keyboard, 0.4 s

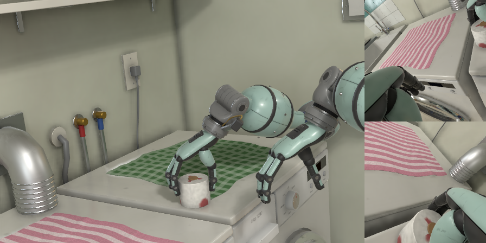R -16 460 1224, 0 100 1, -100 0 -4, 65, tips 16 9 125, 21 89 125, 4 90 125, -13 84 122. L 174 408 1027, 0 100 0, 98 0 19, 96, tips 15 12 123, 21 -106 124, 4 -106 125, -13 -107 122. Camera 501, -2 24 97, 99 10 0

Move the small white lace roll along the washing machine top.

R> a8 r16 w6 x15
